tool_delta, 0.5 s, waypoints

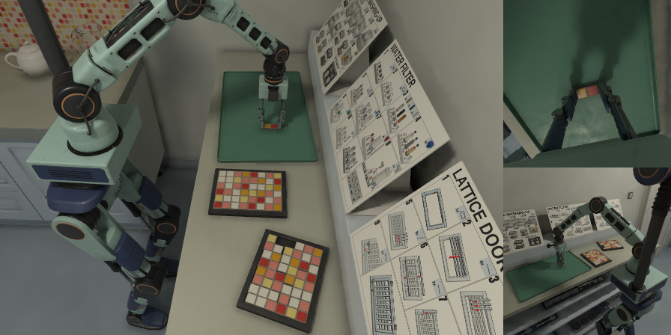R 77 804 989, 0 100 0, 100 0 -5, 49. Base. Camera 835, 1 73 69, 100 -1 0

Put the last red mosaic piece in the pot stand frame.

R499499487500500499494 B500500500
